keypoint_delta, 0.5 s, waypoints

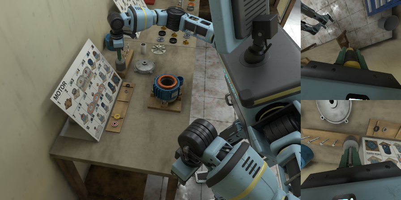R -167 793 1049, 0 100 0, 17 0 -98, 11. L 113 670 301, 0 100 0, -71 0 -71, 29. Base. Camera 927, 0 74 67, 100 -1 0

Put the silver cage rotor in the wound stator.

R502450499502500489498500511 L500500500520500520478500479 B500500500
